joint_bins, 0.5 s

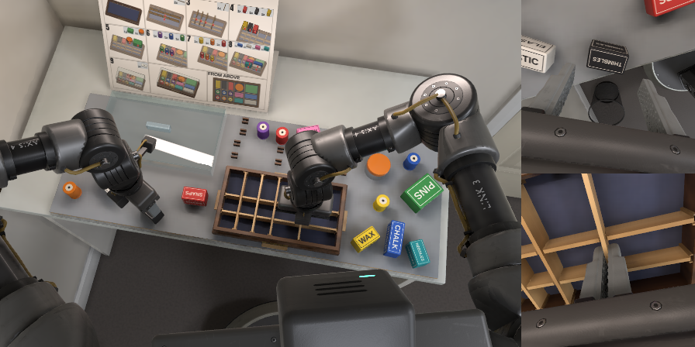R joints 80 4 -115 103 -68 -15 23, 399 -48 45, 0 0 -100, -25 -97 0, 3. L joints 94 43 -119 115 -64 -9 -66, 442 303 113, 0 0 -100, -71 -70 0, 70. Torso joints 813. Base. Camera 103 57 1113, 35 -2 -93, -8 -100 -1

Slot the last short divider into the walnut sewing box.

125 128 127 124 130 126 125 1 128 128 128 128 128 128 128 162 128 128 128 128
